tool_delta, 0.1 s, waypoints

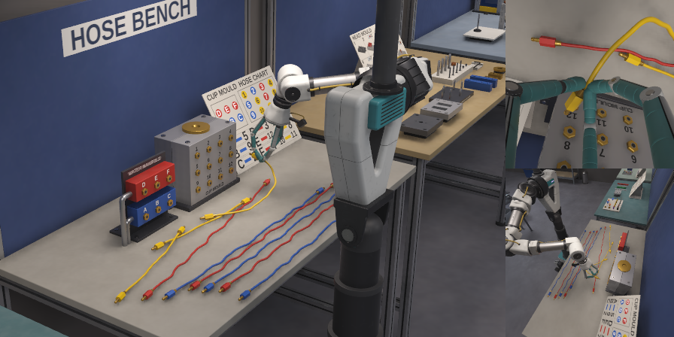R 31 1032 2425, -30 95 12, -67 -12 -73, 0, tips 0 -12 198, 1 1 199, -3 2 195. Base. Camera 1159, 0 40 92, 100 0 0

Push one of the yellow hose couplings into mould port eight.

R480510512495501485573t500540480i452472464m540477473 B500500500
